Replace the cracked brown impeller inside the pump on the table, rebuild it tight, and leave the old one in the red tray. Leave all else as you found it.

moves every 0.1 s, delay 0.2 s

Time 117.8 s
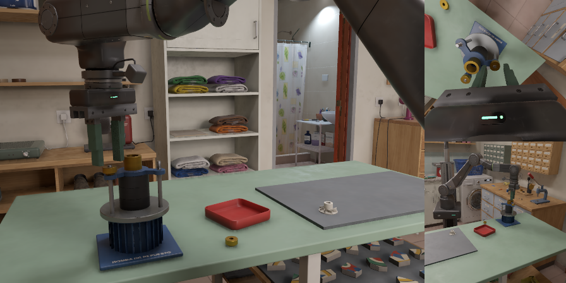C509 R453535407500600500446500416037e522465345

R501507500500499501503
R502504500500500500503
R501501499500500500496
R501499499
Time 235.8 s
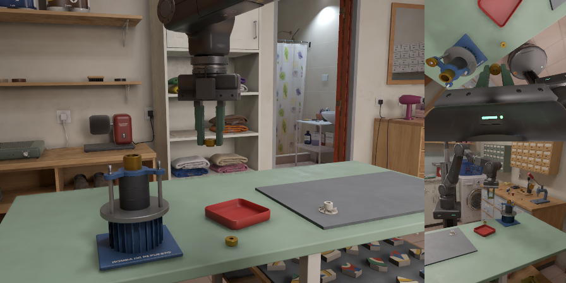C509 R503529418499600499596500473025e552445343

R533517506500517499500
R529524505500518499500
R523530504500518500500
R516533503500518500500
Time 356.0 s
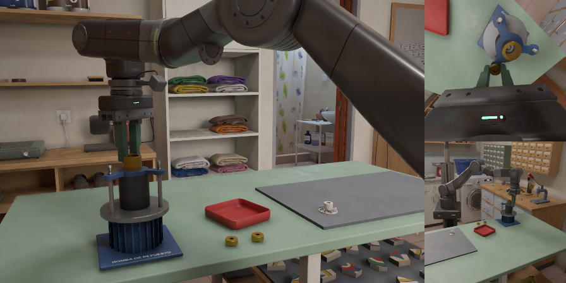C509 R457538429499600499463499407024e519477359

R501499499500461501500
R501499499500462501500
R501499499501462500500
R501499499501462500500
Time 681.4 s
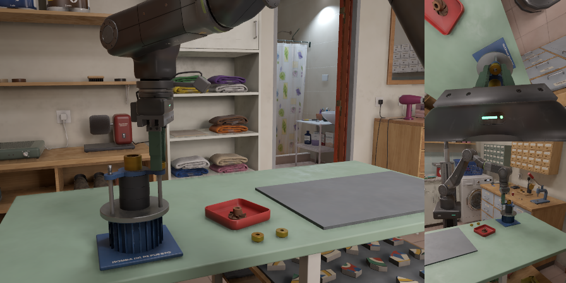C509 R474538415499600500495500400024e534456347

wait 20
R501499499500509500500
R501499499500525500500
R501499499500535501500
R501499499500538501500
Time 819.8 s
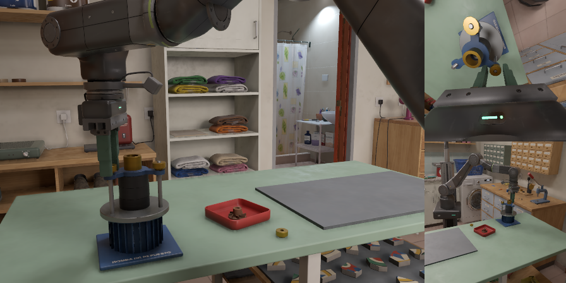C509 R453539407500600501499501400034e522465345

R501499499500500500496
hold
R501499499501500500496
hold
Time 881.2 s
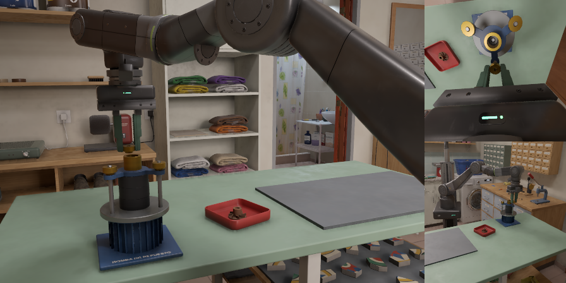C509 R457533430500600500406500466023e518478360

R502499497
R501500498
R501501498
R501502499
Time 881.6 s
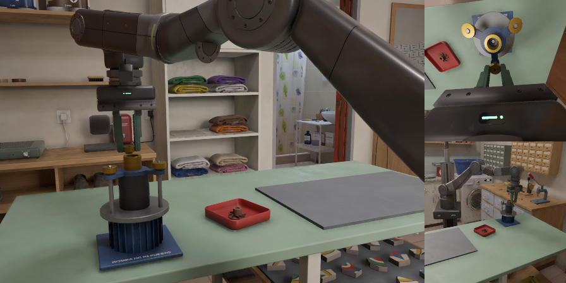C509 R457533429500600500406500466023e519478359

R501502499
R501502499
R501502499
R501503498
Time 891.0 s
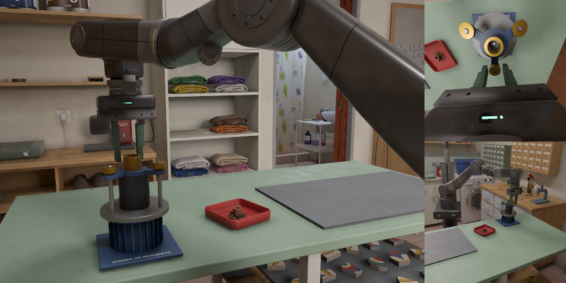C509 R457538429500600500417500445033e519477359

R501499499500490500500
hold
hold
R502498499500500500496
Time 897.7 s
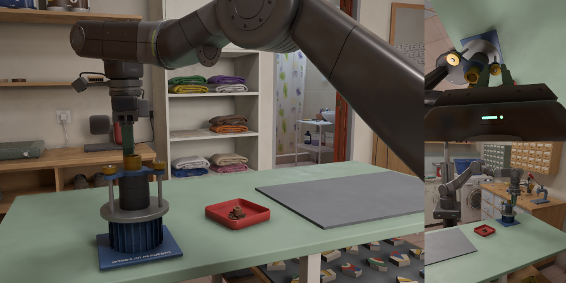C509 R457538429501600500493500600025e519478359

hold
R501499499500500500514
hold
hold
hold
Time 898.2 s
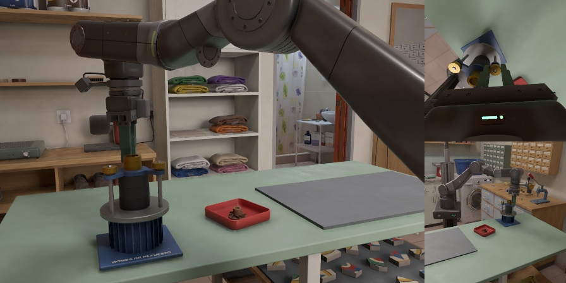C509 R457538429501600500504500600025e519478359

hold
hold
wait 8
R501499499500494500500
R501499499500482500500
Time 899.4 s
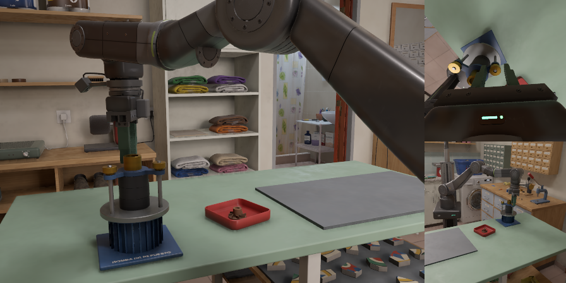C509 R457538429501600500504500600039e519478360

R502499499500473500500
R502499498500470500500
R501498499500470500500
R501498499500470500500
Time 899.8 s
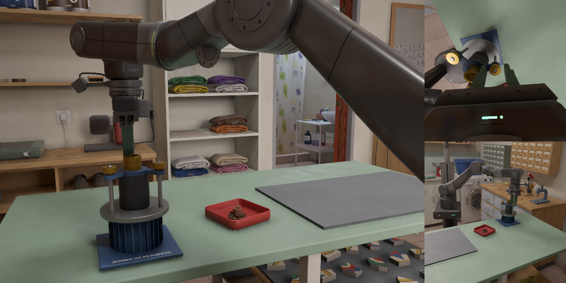C509 R458538429501600500468500595039e519478359

R501499499500470500500
R501499499500471501500
R501499499500471501500
R502499499500470500500
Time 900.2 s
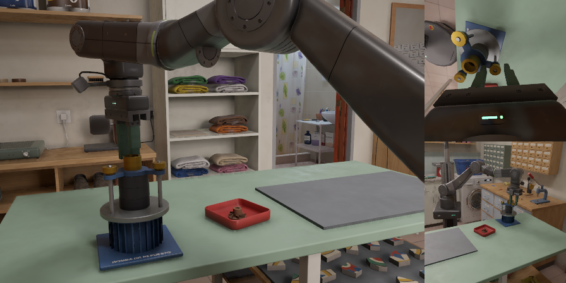C509 R457538429501600500433500574039e519478359

R501499499500470500500
R501499499500470500500
R501499499500470500500
R501499498500470500500
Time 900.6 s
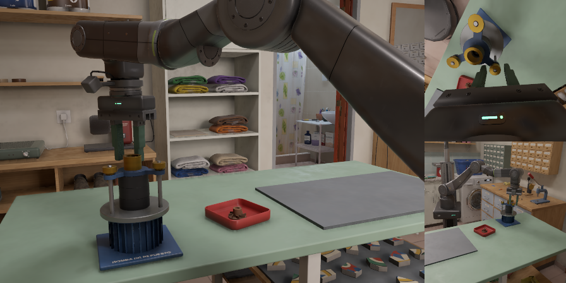C509 R457538429500600500405500531039e519477359

R501499498500470500500
R501498499500471500500
R501498499500471500500
R501499499500470500500
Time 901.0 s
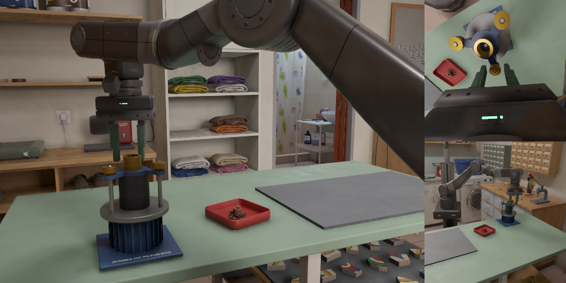C509 R457538429500600500401500485039e519477359

R501499499500470500500
R502499499500470500500
R502499499501470500500
R501499499501470500500
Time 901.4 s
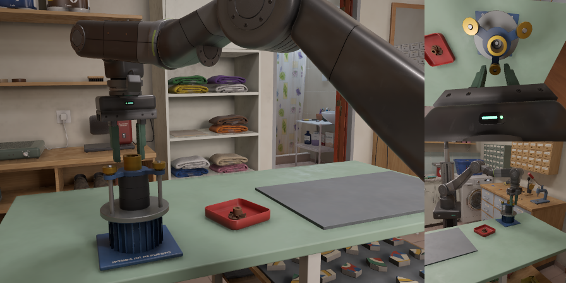C509 R457538429500600500418500442039e519477359

R501499499500470500500
R501499499500471500500
R501499499500471500500
R501498499500470500500
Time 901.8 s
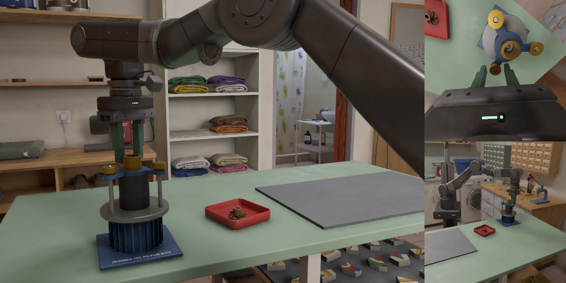C509 R457538429500600500453500412039e519477359

R501499499500470500500
R501499499500476500500
R501499499500488500500
hold
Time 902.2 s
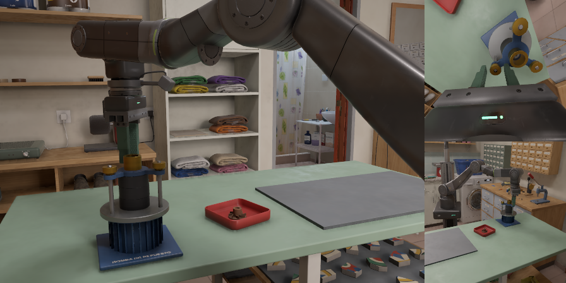C509 R457538429500600500494500400039e519477359

hold
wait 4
R501499498500500500496
hold
hold
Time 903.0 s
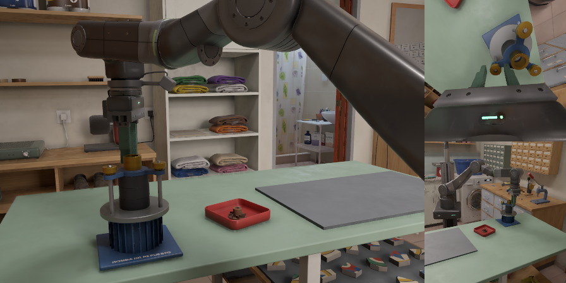C509 R457538429500600500497500400039e519477359

R501498499500500500496
hold
R501499499500500500496
hold
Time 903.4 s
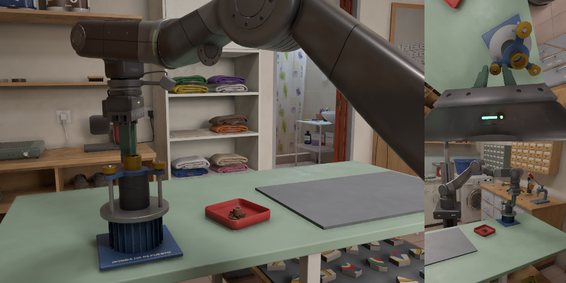C509 R457538429500600500497500400031e519477359

R501499499500500501496
hold
hold
hold
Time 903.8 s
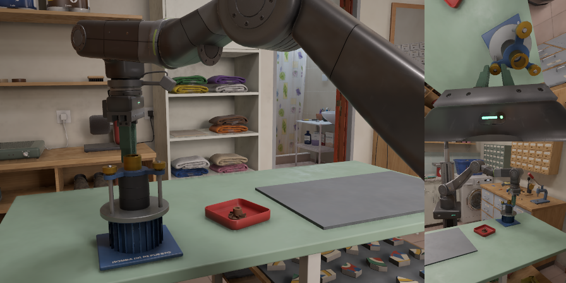C509 R457538429499600500497500400025e519477359

R501499499501500500496
hold
R501499499500500500500
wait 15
R501499499500507500500
R501499499500523500500
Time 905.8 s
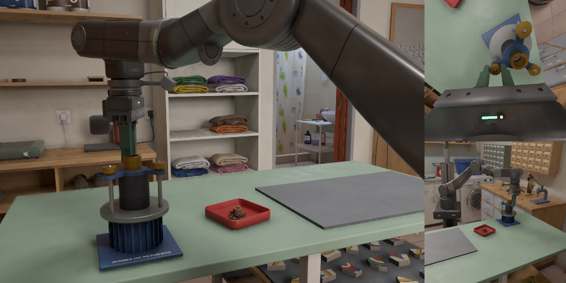C509 R457538429500600500496500400025e519477359

R501499499500535500500
R501499499500538500500
R501499499500538500500
R501499499500539500500
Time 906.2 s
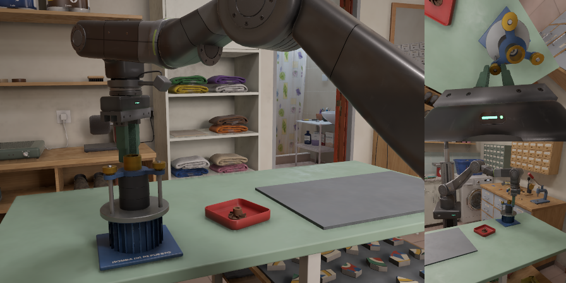C509 R457538429500600500459500409025e519477359

R501499499500539500500
R501499499500538500500
R501499499500538500500
R501499499501539500500
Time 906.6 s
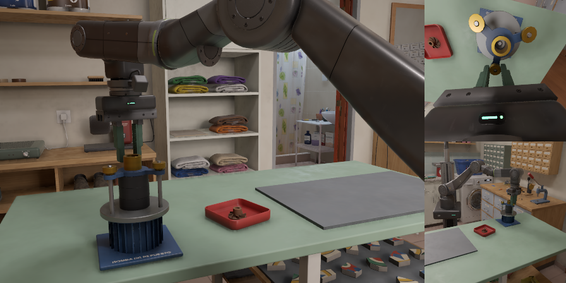C509 R457538429500600500411500454025e519477359

R501499499501539500500
R501499499500539500500
R501499499500538500500
R501499499500538500500
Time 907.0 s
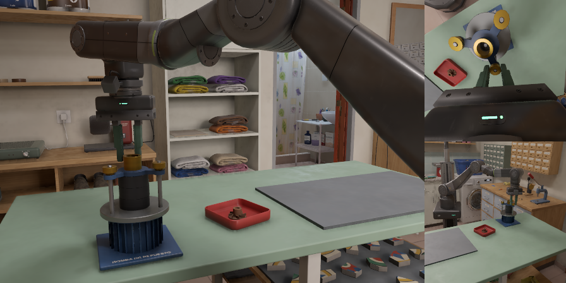C509 R457538429500600500401500513025e519478359

R501499499500539500500
R501499499501539500500
R501499499501538500500
R501499499500538500500
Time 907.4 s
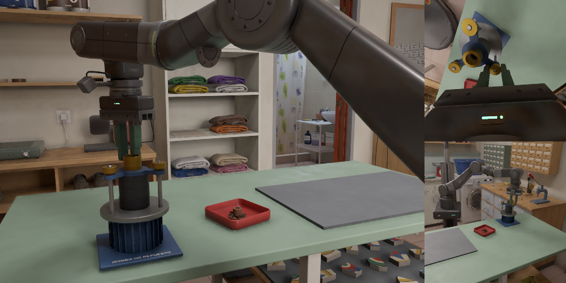C509 R458538429501600500425500566025e519478359

R501499499500539501500
R501499499501539501500
R501499499500538500500
R501499499500531500500
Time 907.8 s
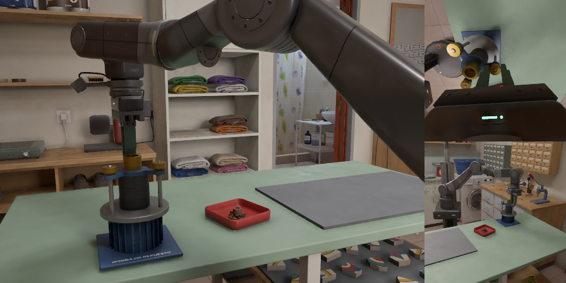C509 R458538429500600500468500595025e519478359

R501499499500516500500
hold
hold
R501499499500500500515
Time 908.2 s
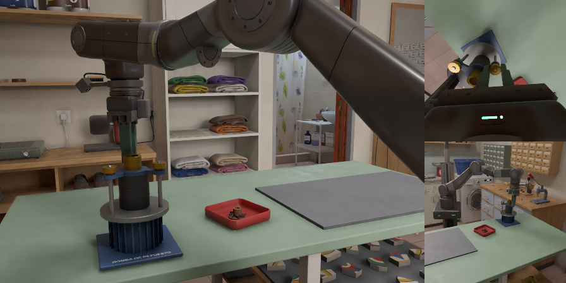C509 R458538429501600500504500600025e519478360

hold
hold
hold
hold
hold
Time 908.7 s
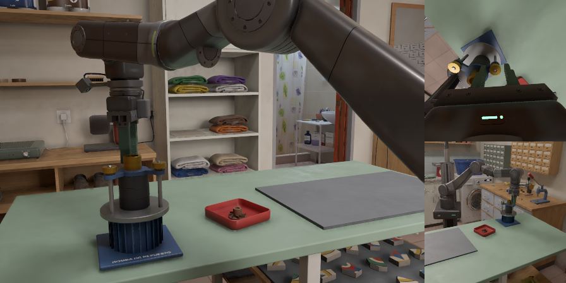C509 R458538429501600500504500600040e519478360

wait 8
R501499499500494500500
R501499499500482500500
R501499499500473500500
R501499498500470500500
R501499498500470500500
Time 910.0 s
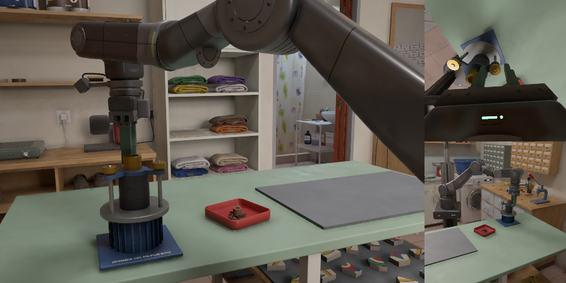C509 R458538429501600500485501599040e518478360

R501498499500470500500
R501498499500470500500
R502499499500471500500
R502499499500471500500
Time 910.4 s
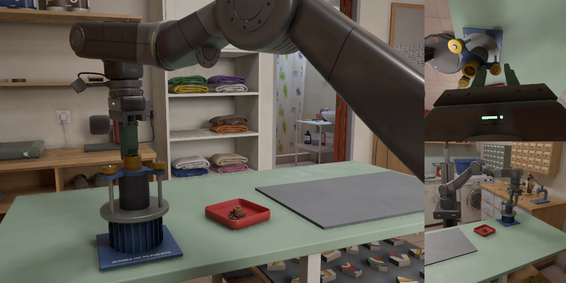C509 R458538429501600500442501582040e518478359

R501499499500470501500
R501499499500470501500
R501499499500470500500
R501499499500470500500
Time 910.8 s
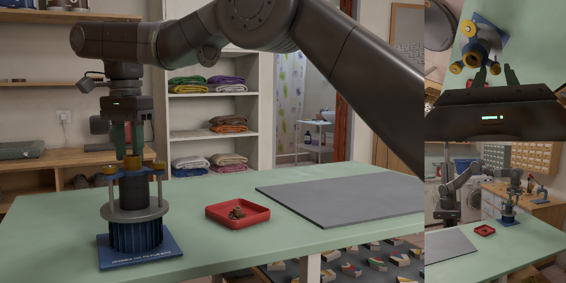C509 R458538429500600500412500547040e519477359

R501499499500470500500
R501498499500471500500
R501499499500471500500
R501499499500470500500
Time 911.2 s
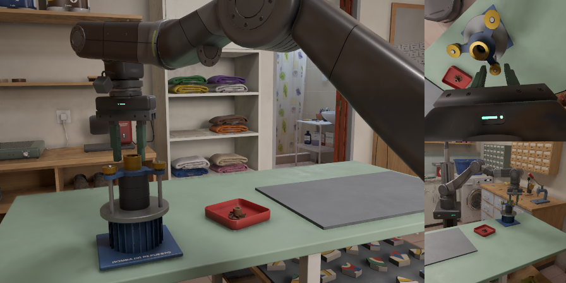C509 R458538429500600500400500508040e519477359

R502499499500470500500
R502499499500470500500
R501499499500470500500
R500498498501470500500
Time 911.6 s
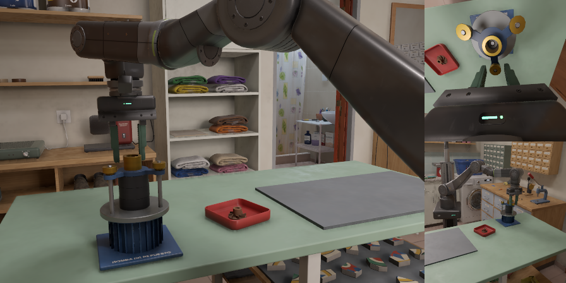C509 R458538429500600500409500458040e519477359

R501499498501470500500
R501499499500470500500
R501499500500471500500
R501499499500471500500
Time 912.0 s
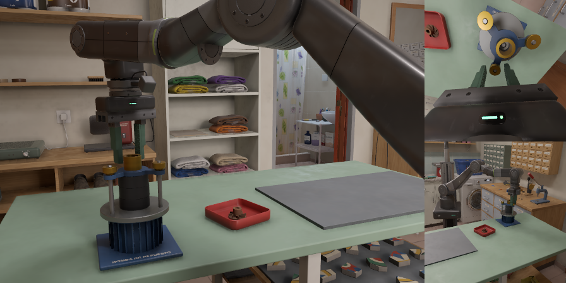C509 R457538429500600501438501421040e519477359

R501498499500470500500
R501498499500470500500
R501499499500476500500
R501499499500488500500
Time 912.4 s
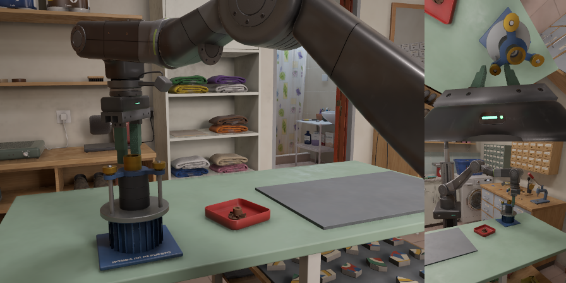C509 R457538429500600501474501403040e519477359

hold
hold
hold
hold
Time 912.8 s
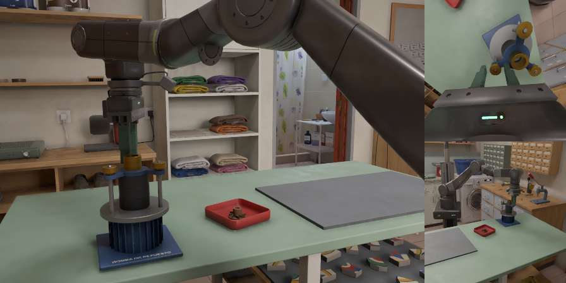C509 R457538429500600500496500400040e519477359

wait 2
R500499499500500500496
hold
R501499498
hold
R501499499500500500496
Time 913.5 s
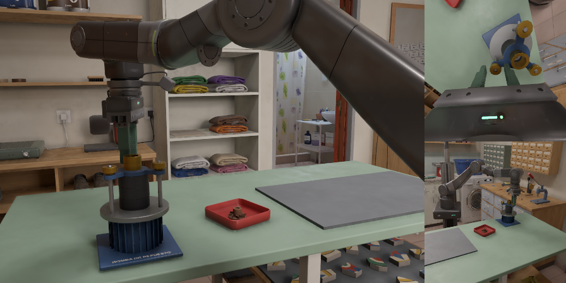C509 R457538429500600500496500400036e519477359

R501499499
R501499499500500500496
hold
R501499499501500501496
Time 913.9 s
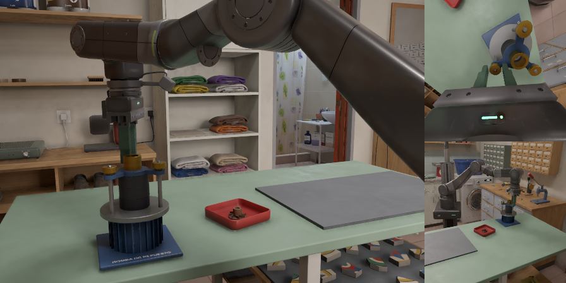C509 R457538429500600500496500400028e519477359

hold
R502499499500500500496
hold
hold
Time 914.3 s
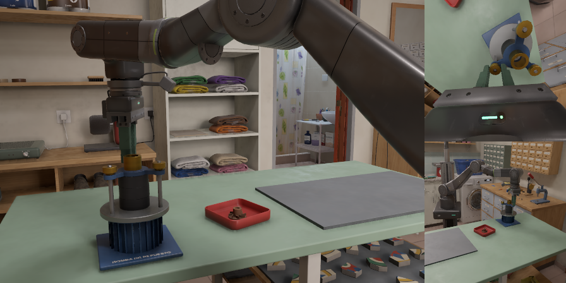C509 R457538429499600501496501400025e519477359

R501499499
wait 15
R501499499500508500500
R501499499500523500500
R501499499500534500500
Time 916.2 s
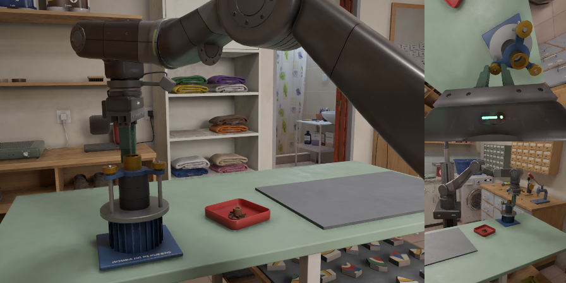C509 R457538429500600501494501400025e519477359

R501499500500538500500
R501499500500539500500
R502499499500539500500
R502499499501538501500
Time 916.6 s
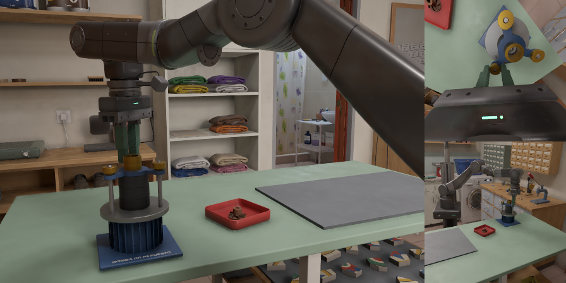C509 R457538429500600501446501416025e519478359

R502499499501538500500
R502499499500539500500
R501499499500539500500
R501499499500538500500
